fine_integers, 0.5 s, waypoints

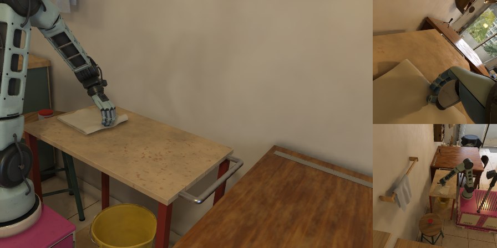R 689 -52 817, 0 0 -100, 0 -100 0, 12, tips 13 28 104, 18 53 105, 4 53 104, -11 52 103, -24 52 92. Camera -99 -902 1304, 79 48 -38, 55 -83 10
68934,-5167,81736,-31388,-27,28,1176,1256,2831,10354,1772,5276,10452,363,5260,10445,-1065,5157,10257,-2354,5250,9185

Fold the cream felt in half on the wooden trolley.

68878,-13197,81556,-31421,5,24,435,1304,3207,10300,1771,4945,10409,362,4937,10393,-1065,4777,10257,-2352,4945,9183
